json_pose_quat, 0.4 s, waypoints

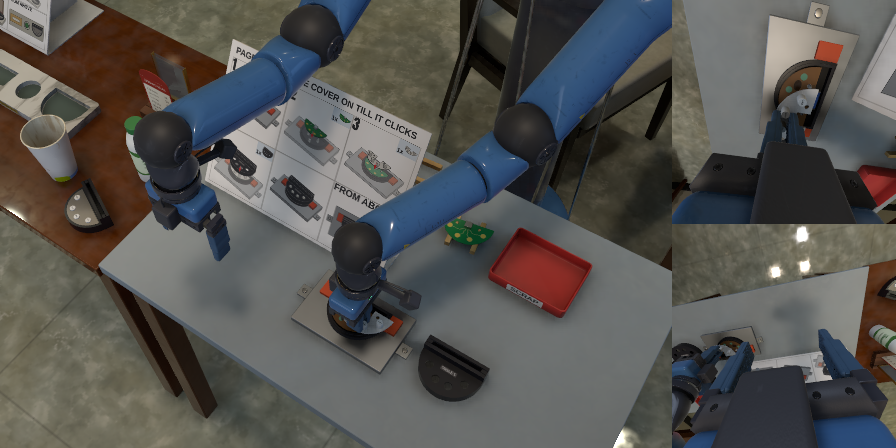R 723 -234 1040, 0 0 -100, 0 -100 0, 94. L 633 7 867, 0 0 -100, -100 1 0, 11. Camera 1107 329 1995, -45 -34 -83, -57 82 -3
{"right": {"position": [0.723, -0.234, 1.040], "rotation": [0.000, -1.000, 0.000, 0.000], "gripper": 0.094}, "left": {"position": [0.633, 0.007, 0.867], "rotation": [0.000, 0.705, -0.709, -0.001], "gripper": 0.011}}

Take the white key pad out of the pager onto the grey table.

{"right": {"position": [0.723, -0.233, 1.041]}, "left": {"position": [0.576, 0.069, 0.868], "gripper": 0.008}}
